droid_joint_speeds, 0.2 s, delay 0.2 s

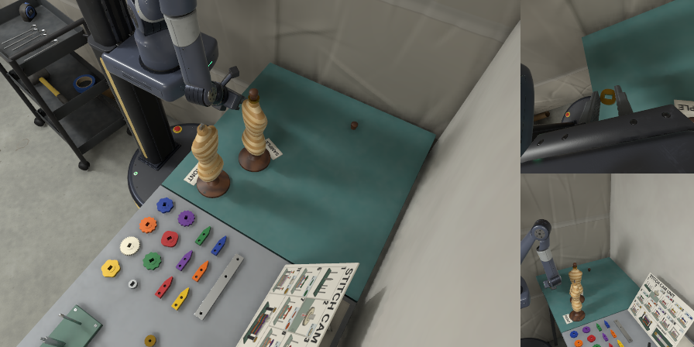R joints 26 49 119 58 50 13, 331 29 91, 4 71 -70, 100 -5 0, 29. Torso joints 590. Base. Camera 837 -653 986, -28 45 -85, 85 53 1

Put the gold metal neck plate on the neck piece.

[0.03, -0.08, 0.01, -0.04, 0.04, 0.08, 0.81, 0.001, 0.000, 0.000, 0.00]
